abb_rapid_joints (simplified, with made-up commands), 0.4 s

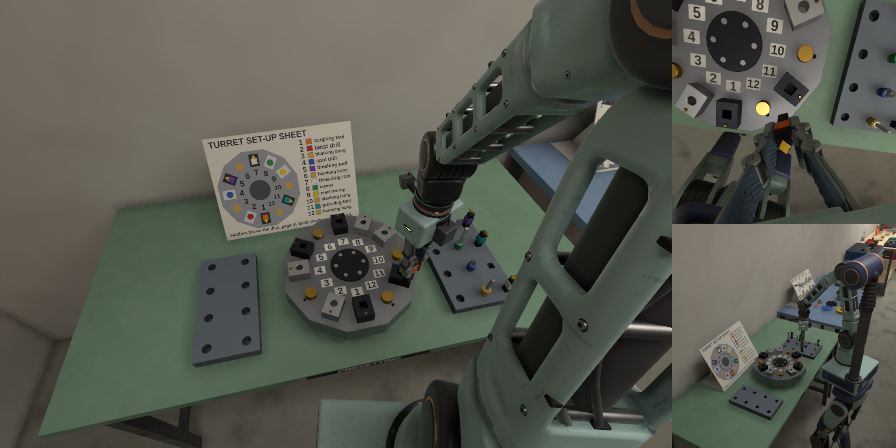R joints 11 9 10 133 -3 37 -36, 363 -10 177, 0 -1 -100, 61 -80 1, 19. Torso joints 440. Base. Camera -2 137 723, 65 2 -76, 3 -100 0
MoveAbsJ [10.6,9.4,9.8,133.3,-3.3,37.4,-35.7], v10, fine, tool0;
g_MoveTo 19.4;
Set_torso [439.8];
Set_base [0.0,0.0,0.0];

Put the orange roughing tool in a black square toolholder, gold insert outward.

MoveAbsJ [-2.0,8.4,12.4,139.0,-3.2,33.1,0.2], v300, fine, tool0;
g_MoveTo 8.8;
Set_base [-0.2,0.0,0.0];
